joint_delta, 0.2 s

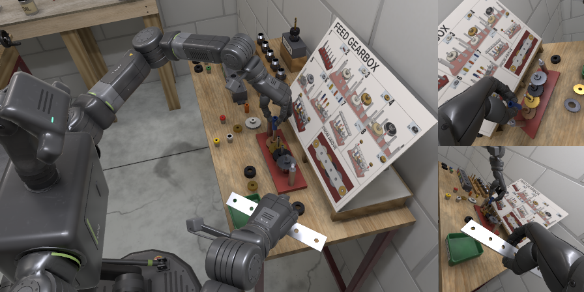R joints 105 59 -81 118 -96 44 -162, 508 -107 138, 25 28 -93, 62 69 37, 26, tips 15 25 124, 24 66 126, 6 67 125, -10 43 56, -22 42 51. L joints 117 49 -93 91 93 -64 14, 592 205 125, 0 0 -100, -87 50 0, 7, tips 15 -35 124, 24 -55 126, 6 -57 125, -10 -42 56, -22 -42 51. Torso joints 185. Base. Camera 404 -448 782, 2 67 -74, 98 -14 -10

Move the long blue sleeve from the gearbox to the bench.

R500500500500500500500485t503525492i499488497m500490497r500500500l500500500 L507496505491507488496493t502490497i498507498m500505498r500500500l500500500 B500500500
